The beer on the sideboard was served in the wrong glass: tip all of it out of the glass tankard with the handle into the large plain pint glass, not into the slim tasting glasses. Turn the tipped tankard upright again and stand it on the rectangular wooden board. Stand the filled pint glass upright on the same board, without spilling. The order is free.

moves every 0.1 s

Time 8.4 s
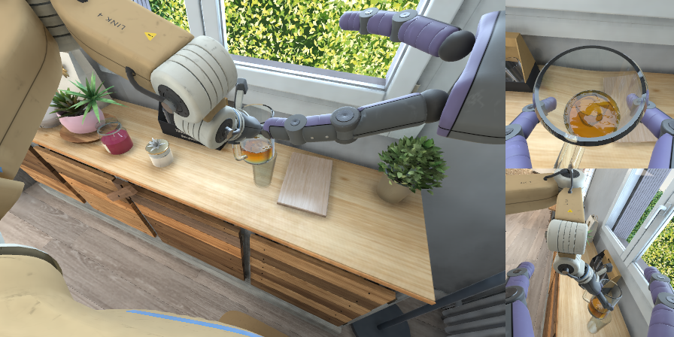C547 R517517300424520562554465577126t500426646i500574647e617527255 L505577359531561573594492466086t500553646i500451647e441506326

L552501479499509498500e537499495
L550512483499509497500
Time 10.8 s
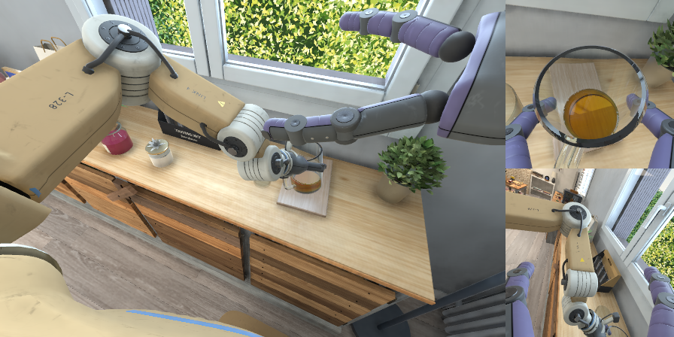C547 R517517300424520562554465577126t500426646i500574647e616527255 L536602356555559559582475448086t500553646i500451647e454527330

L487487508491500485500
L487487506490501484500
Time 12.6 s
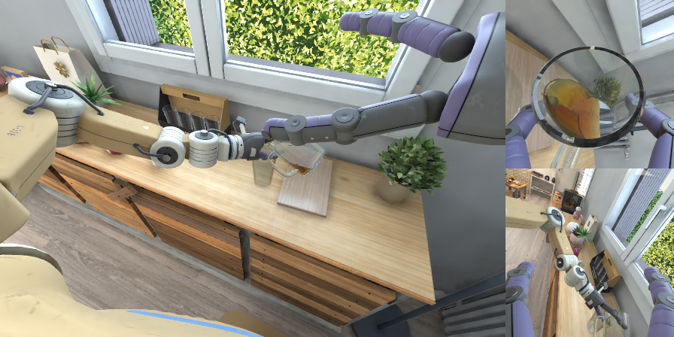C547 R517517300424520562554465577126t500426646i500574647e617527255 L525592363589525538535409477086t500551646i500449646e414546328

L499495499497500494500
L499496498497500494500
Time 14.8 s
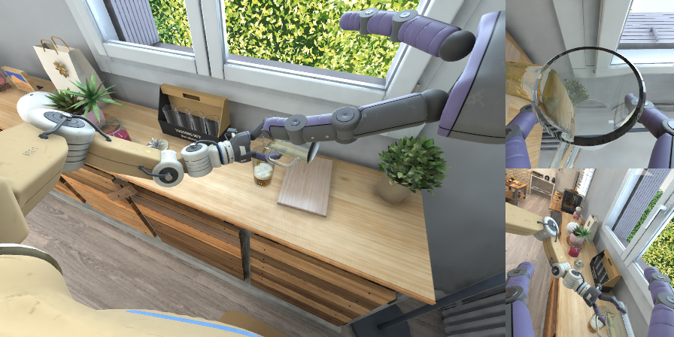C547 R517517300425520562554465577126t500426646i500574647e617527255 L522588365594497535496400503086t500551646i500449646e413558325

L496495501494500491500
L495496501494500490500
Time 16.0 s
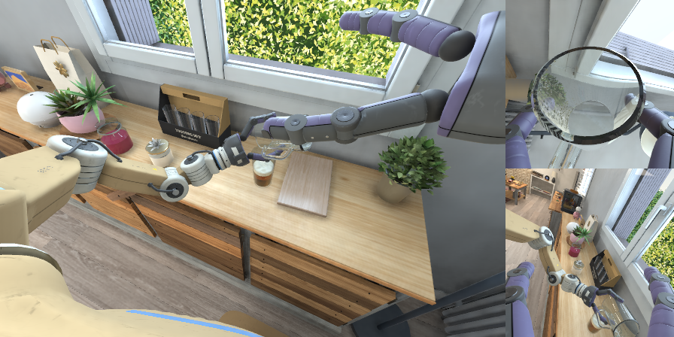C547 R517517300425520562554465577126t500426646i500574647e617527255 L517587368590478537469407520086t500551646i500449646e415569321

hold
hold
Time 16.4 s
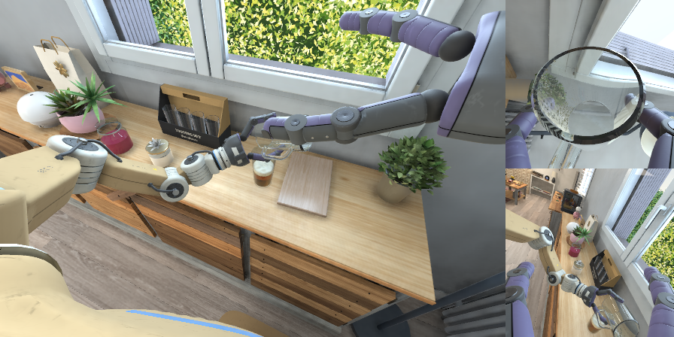C547 R517517300425520562554465577126t500426646i500574647e617527255 L517587368590478537469407520086t500551646i500449646e415569321

hold
hold
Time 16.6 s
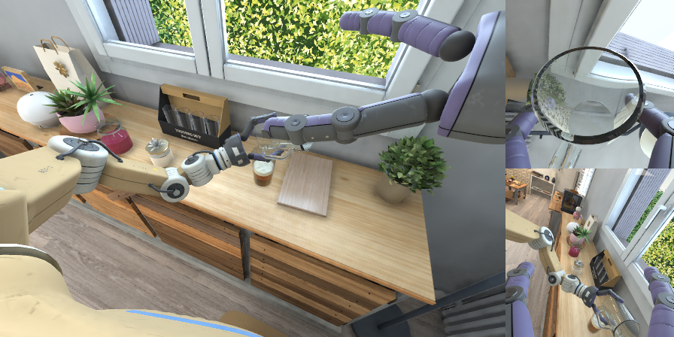C547 R517517300425520562554465577126t500426646i500574647e617527255 L517587368590478537468407520086t500551646i500449646e415570321

hold
hold
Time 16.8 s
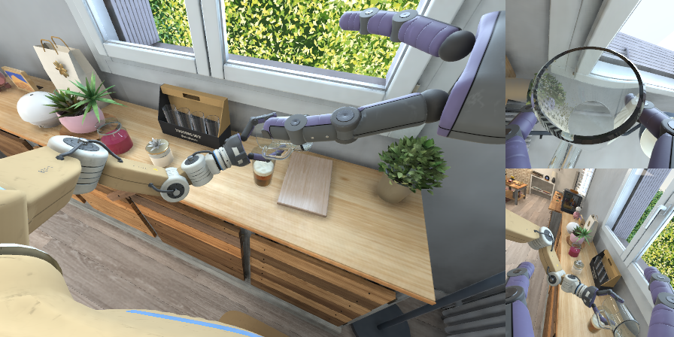C547 R517517300425520562554465577126t500426646i500574647e617527255 L517587368590478537468407520086t500551646i500449646e415570321

hold
hold
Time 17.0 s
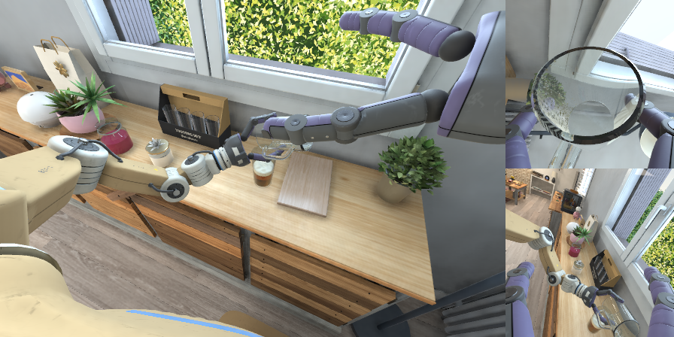C547 R517517300425520562554465577126t500426646i500574647e617527255 L517587368590478537468407520086t500551646i500449646e415570321

hold
hold
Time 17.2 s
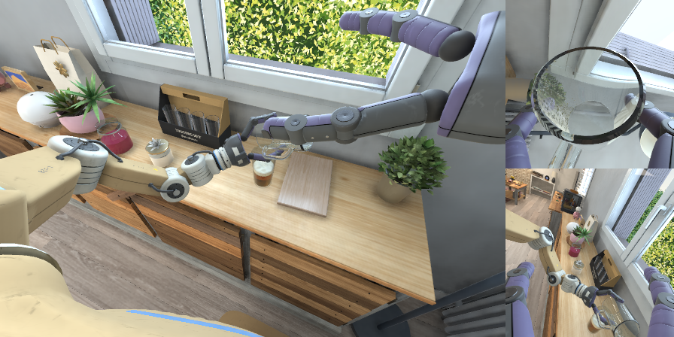C547 R517517300425520562554465577126t500426646i500574647e617527255 L517587368590478537468407520086t500551646i500449646e415570321

hold
L502497498502500502500
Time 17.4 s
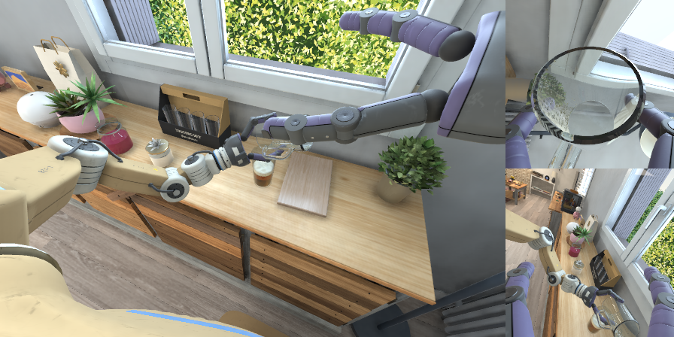C547 R517517300424520562554465577126t500426646i500574647e617527255 L517587368590478537469407520086t500551646i500449646e415570321

L504497496504500505500
L506497495506500509500
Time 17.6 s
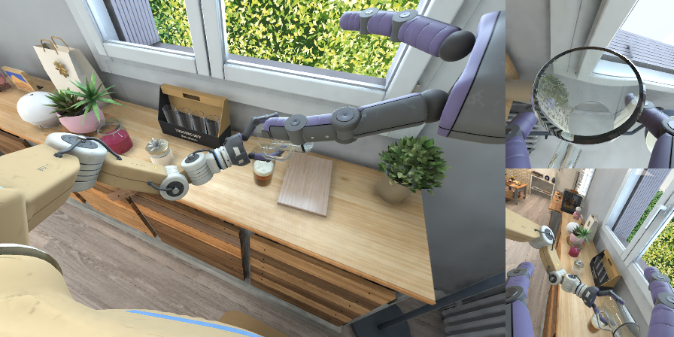C547 R517517300425520562554465577126t500426646i500574647e617527255 L518587367591481537473405517086t500551646i500449646e415568321

L507498494508500513500
L508498493509500515500
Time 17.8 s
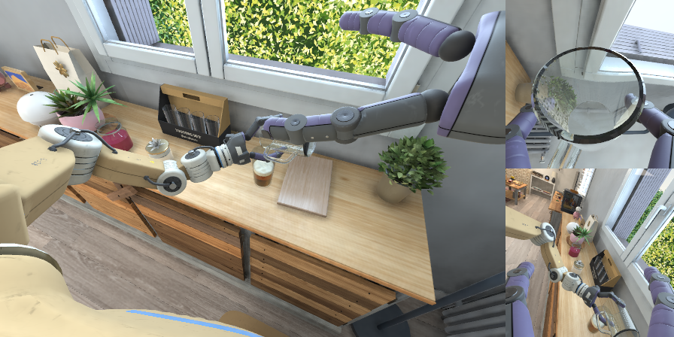C547 R517517300424520562554465577126t500426646i500574647e617527255 L520588367593488536483402510086t500551646i500449646e414565322

L509498493510500515500
L509498493510500515500e502478509
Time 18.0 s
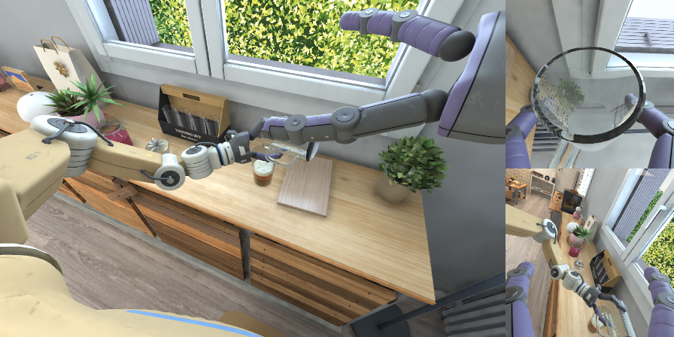C547 R517517300424520562554465577126t500426646i500574647e617527255 L522588365593496536495400503086t500551646i500449646e413561324

L510499492510501516500e502478508
L511500492509501516500e504481507
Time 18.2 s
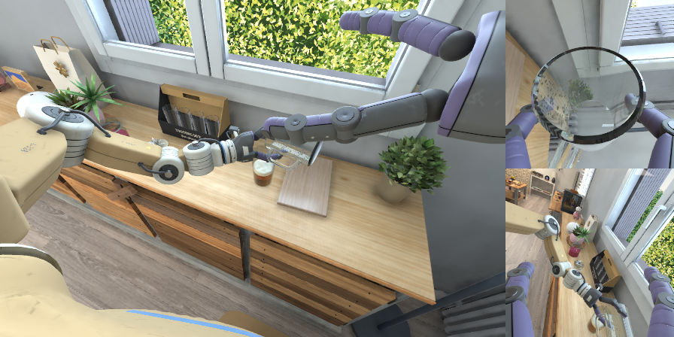C547 R517517300424520562554465577126t500426646i500574647e617527255 L524589364594504535506400496086t500551646i500449646e413556325

L511500491510500515500e506481507
L512500490510500515500e508482507
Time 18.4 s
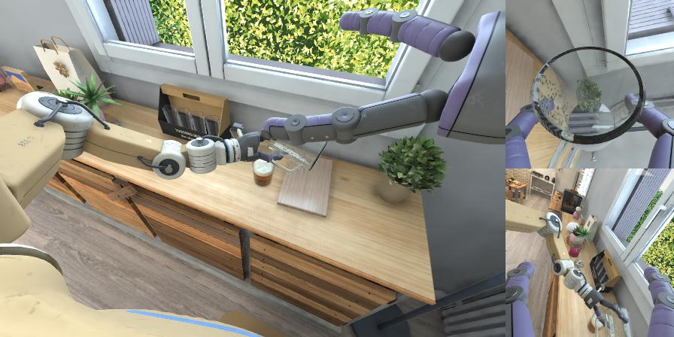C547 R517517300424520562554465577126t500426646i500574647e617527255 L526590362592512536518402488086t500551646i500449646e414552327

L514499490510500516500
L515499491510500516500
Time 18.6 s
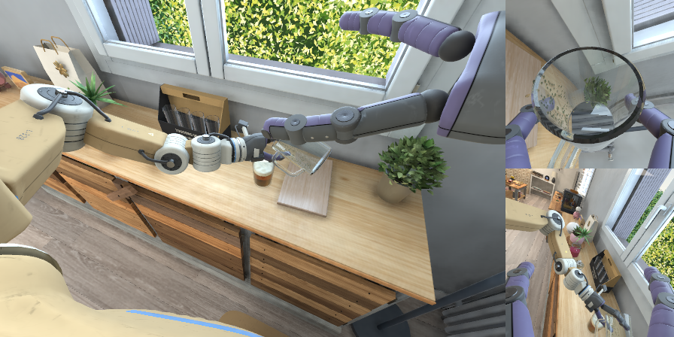C547 R517517300425520562554465577126t500426646i500574647e617527255 L529590361590521537529406481086t500551646i500449646e416549328

L515500493510501515500
L515502499510501514500
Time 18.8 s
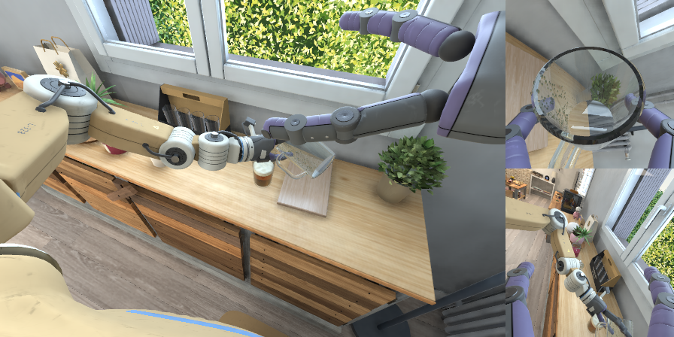C547 R517517300425520562554465577126t500426646i500574647e617527255 L532591360588527538539412474086t500551646i500449646e419546330

L515504505510502514500
L514506511511502515500
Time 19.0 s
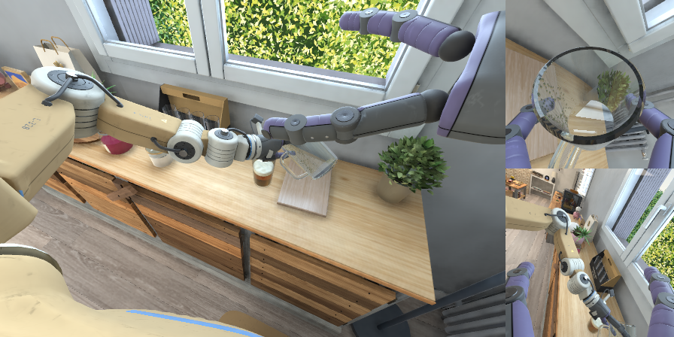C547 R517517300425520562554465577126t500426646i500574647e617527255 L535593362585534539547418467086t500551646i500449646e424543331

L513508514511502515500
L513508514511502515500
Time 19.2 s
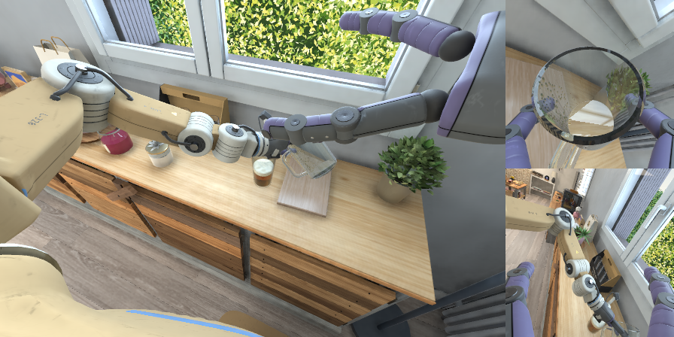C547 R517517300425520562554465577126t500426646i500574647e617527255 L538596365582540541555427460086t500551646i500449646e429541332

L513508514512503515500
L513507514512503514500
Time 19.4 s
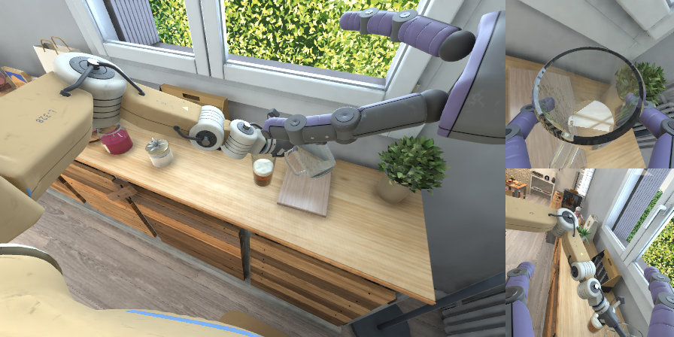C547 R517517300425520562554465577126t500426646i500574647e617527255 L541598369578545543562438452086t500551646i500449646e434539332

L513507514511502514500
L513508514511502514500
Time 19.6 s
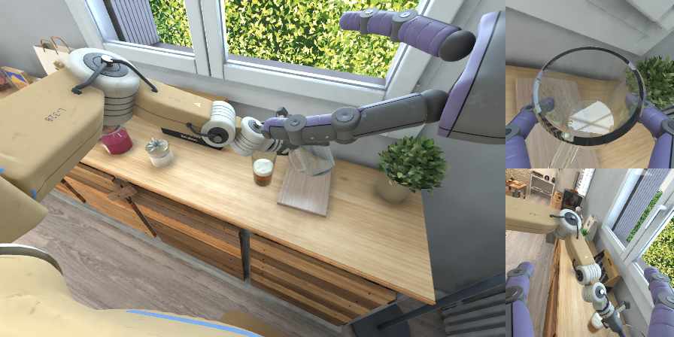C547 R517517300425520562554465577126t500426646i500574647e617527255 L544600372574549545567448447086t500551646i500449646e440537332

L513508514511502515500
L513508514512502515500
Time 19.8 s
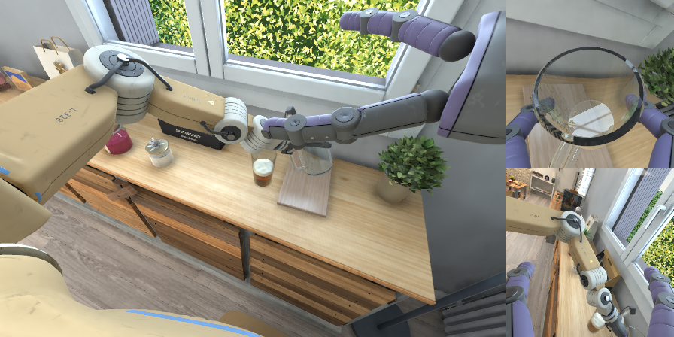C547 R517517300425520562554465577126t500426646i500574647e617527255 L546603375570553548571460441086t500551646i500449646e447536332

L514507514512502514500
L513508514511502514500
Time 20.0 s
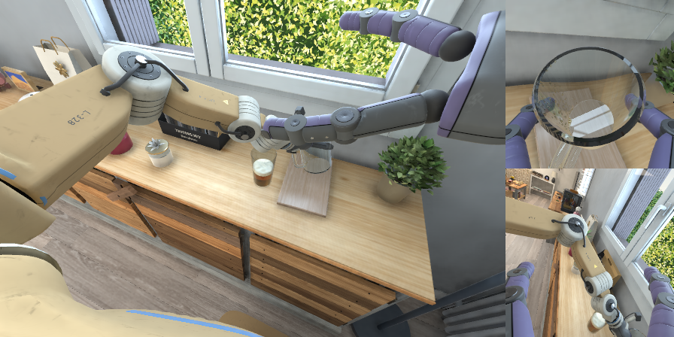C547 R517517300425520562554465577126t500426646i500574647e617526255 L549605379565556552573473437086t500551646i500449646e454536330

L513508514511503514500
L512510513512502514500
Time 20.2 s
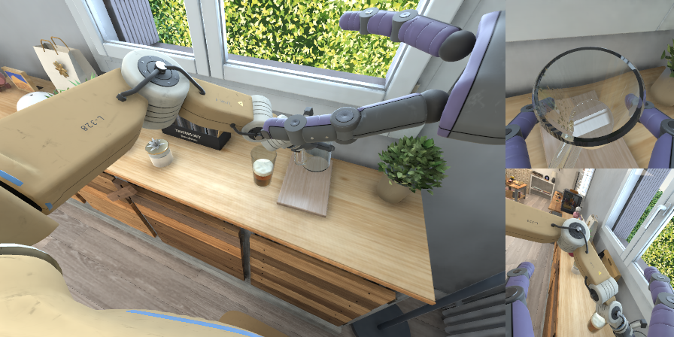C547 R517517300425520562554465577126t500426646i500574647e616526255 L552608382561558554573485434086t500551646i500449646e461537328

L510512511511502513500e534517486
L506516507507501509500
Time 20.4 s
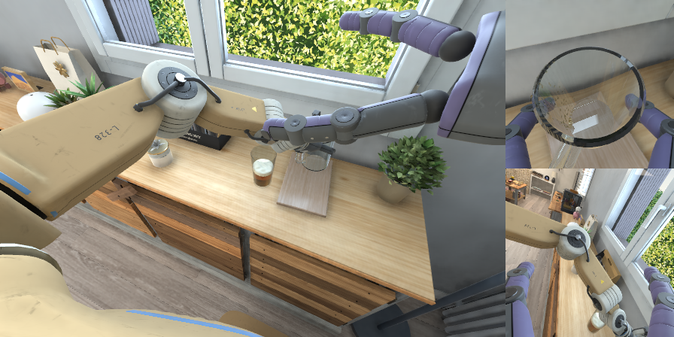C547 R517517300425520562554465577126t500426646i500574647e616527255 L554611385556559558573497432086t500552646i500449646e468540326

L501519502503500504500
L499517499
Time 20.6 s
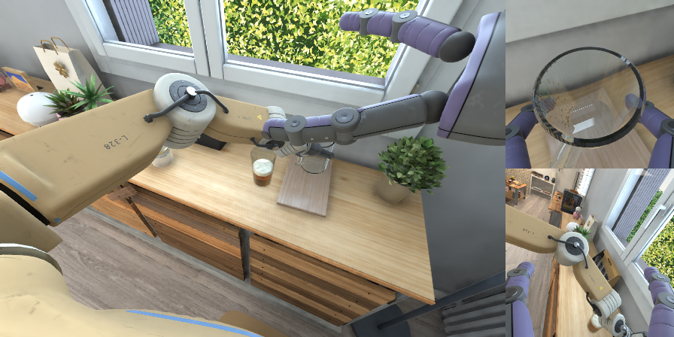C547 R517517300425520562554465577126t500426646i500574647e616527255 L555616385555560559573499432086t500552646i500449646e471543324

L498511499
L498505499
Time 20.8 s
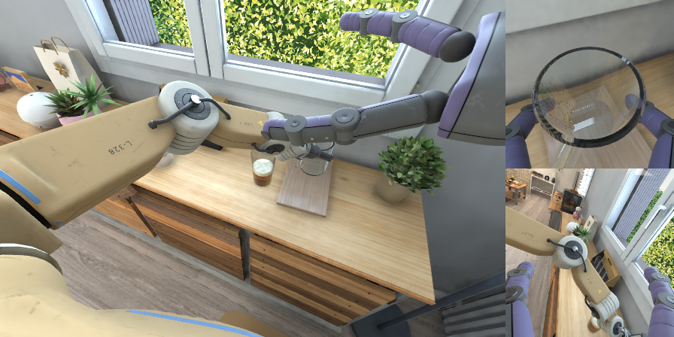C547 R517517300425520562554465577126t500426646i500574647e616527255 L555618385555559559574499432086t500552646i500449646e472546323

L498502498
L498499498
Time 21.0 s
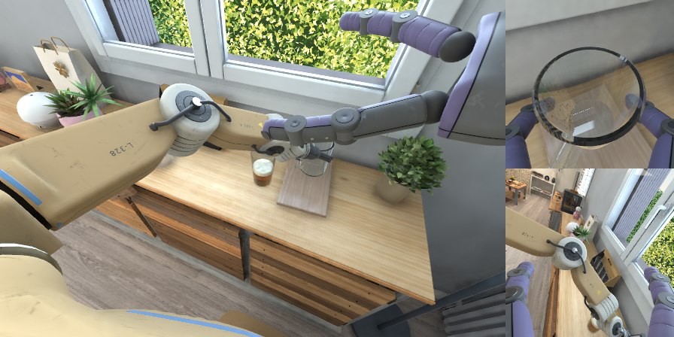C547 R517517300424520562554465577126t500426646i500574647e616527255 L555619386555559559574499432086t500552646i500449646e472547323

hold
hold
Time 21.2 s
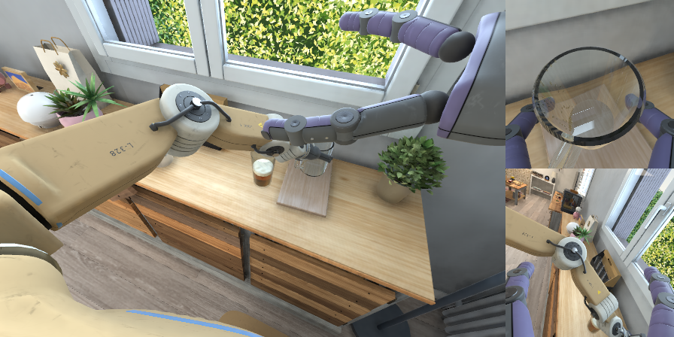C547 R517517300424520562554465577126t500426646i500574647e616527255 L555619386555559559574499432086t500552646i500449646e472547323

L498499499501500501500t500486500i500525498
L498498499t500499500i500500501
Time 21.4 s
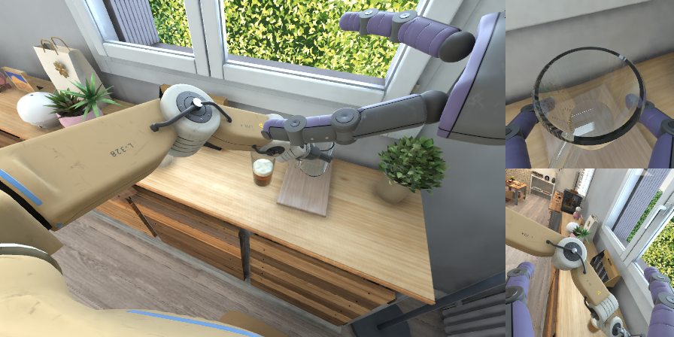C547 R517517300424520562554465577126t500426646i500574647e616527255 L555619386555559559574500432086t500552646i500449646e473547323

Lt500502500i500498500
Lt500503500i500496500
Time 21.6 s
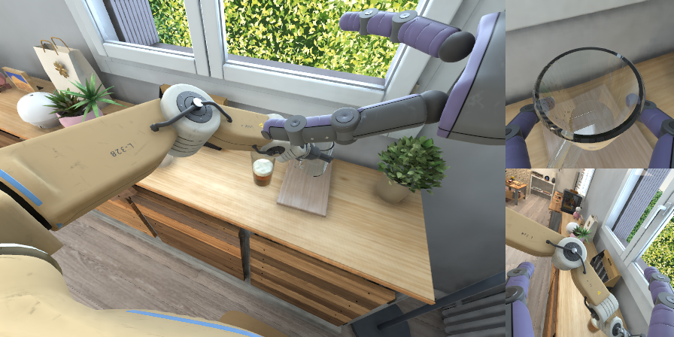C547 R517517300424520562554465577126t500426646i500574647e616527255 L555619386554559559574500432090t500554646i500447647e473547322

Lt500510500i500490500
Lt500517499i500483500
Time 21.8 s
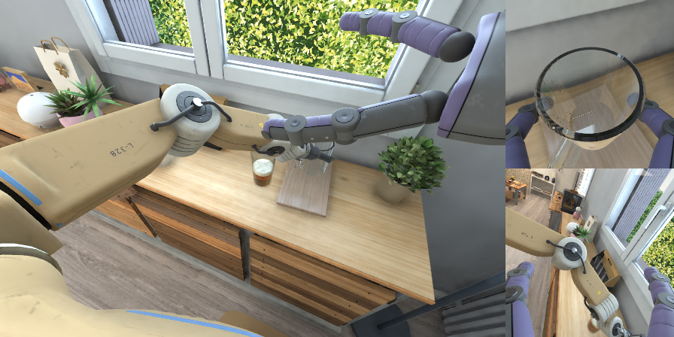C547 R517517300424520562554465577126t500426646i500574647e617527255 L555619386554559560574501432100t500559646i500442647e473547323

Lt500513500i500487500
Lt500506500
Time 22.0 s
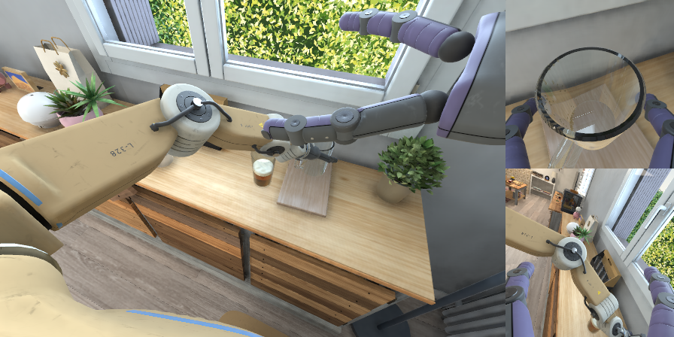C547 R517517300424520562554465577126t500426646i500574647e617527255 L555619386554559560574501432121t500570646i500432647e473547323

L498499498i500499500
Lt500498500
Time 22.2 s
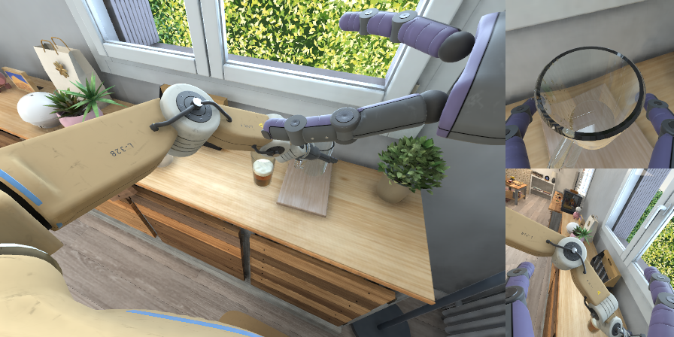C547 R517517300424520562554465577126t500426646i500574647e616527255 L555619386554559559574501432120t500569646i500432647e473547323

L497498499t500499500
hold
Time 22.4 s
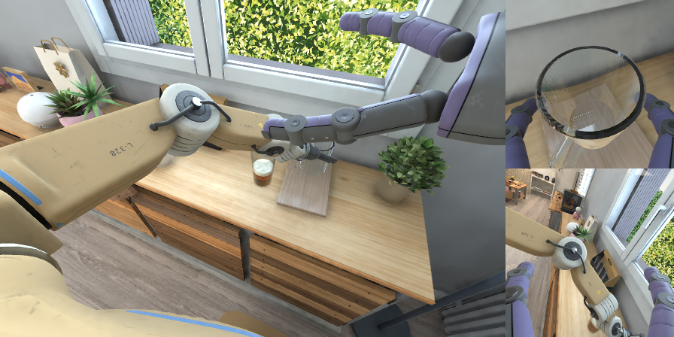C547 R517517300424520562554465577126t500426646i500574647e617527255 L554619386554559559574501432119t500568646i500432647e472547323

Li500501500
hold
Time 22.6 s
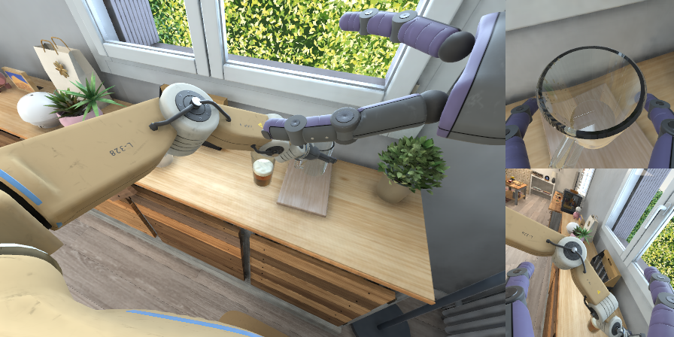C547 R517517300424520562554465577126t500426646i500574647e617527255 L554619386554559559574501432119t500568646i500432647e472547323

L497497497t500497501i500504501
L494494494t500489502i500516503
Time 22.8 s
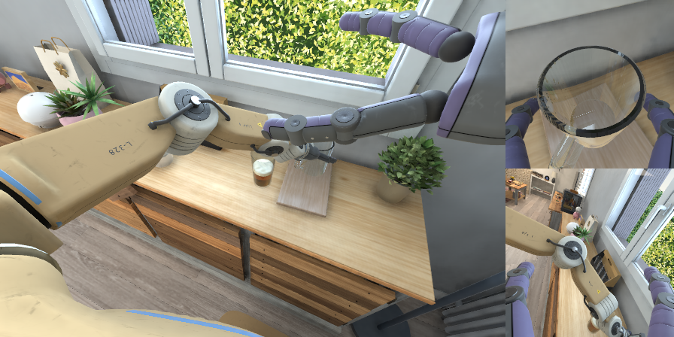C547 R517517300424520562554465577126t500426646i500574647e616527255 L554618385554559560574501432116t500567646i500434647e472546323

L489488489t500496501i500506501
L484482483t500489501i500517502
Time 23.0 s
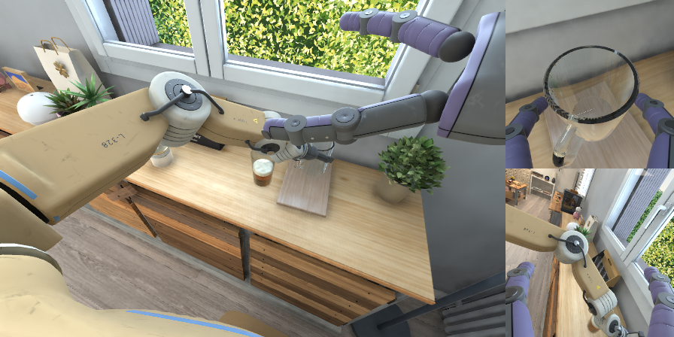C547 R517517300424520562554465577126t500426646i500574647e616527255 L551616383554559560574501432102t500561648i500442649e469543325

L478478482499500500500t500501499i500500499
L471476484497499502500t500505499i500492498
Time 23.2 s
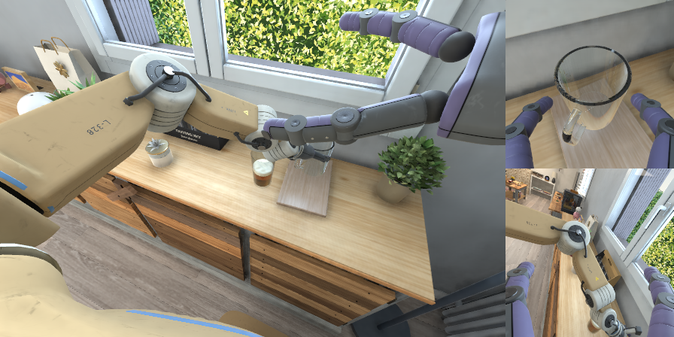C547 R517517300424520562554465577126t500426646i500574647e617527255 L547611379554559559574500432096t500559647i500446649e464538328

L463478492494498504500t500508498
L455481503490496507500
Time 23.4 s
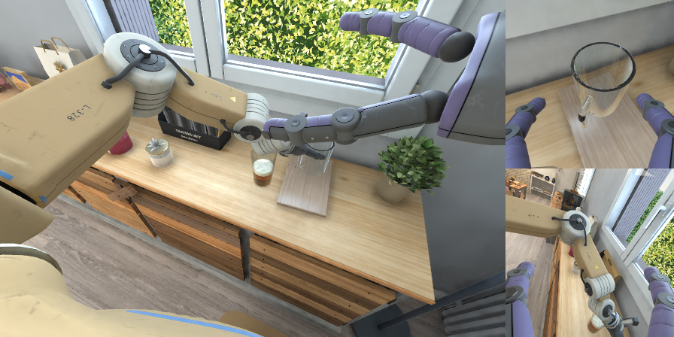C547 R517517300424520562554465577126t500426646i500574647e617527255 L539607378551564557575500434111t500565646i500437647e458532330

L450484506487494510500
L448485501486494511500
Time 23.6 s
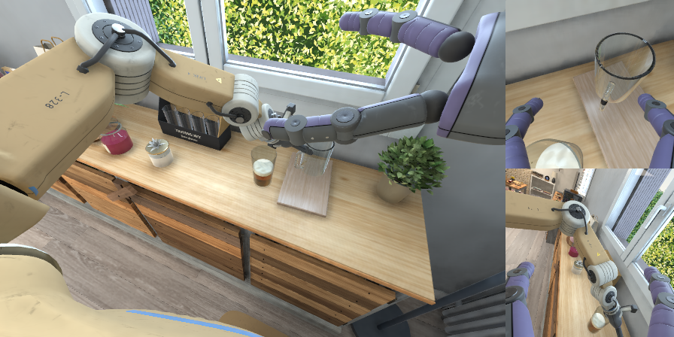C547 R517517300424520562554465577126t500426646i500574647e617527255 L528605379544572553578499437113t500565646i500436647e452526330

L450486491486494511500
L454486481485493511500
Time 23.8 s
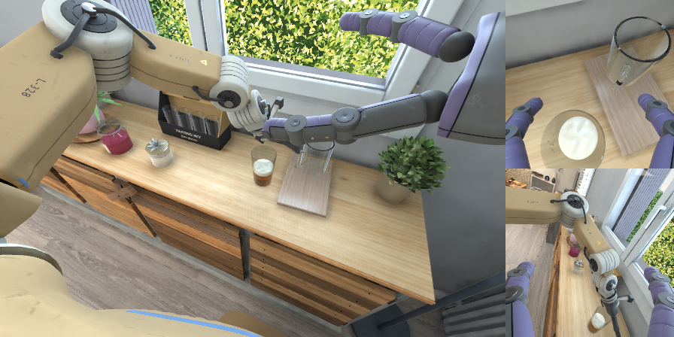C547 R517517300424520562554465577126t500426646i500574647e617527255 L518602377537580548580499440113t500566646i500435647e446521330

L460487474486494511500
L468489472489495510500
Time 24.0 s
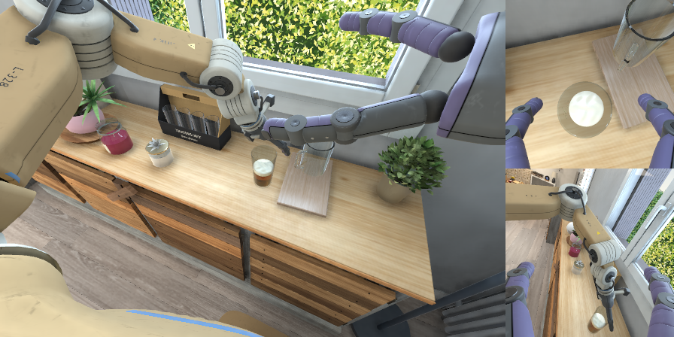C547 R517517300424520562554465577126t500426646i500574647e617527255 L510600372530586542583499444114t500566646i500435647e443517330

L478492475492496507500
L486494481494497505500
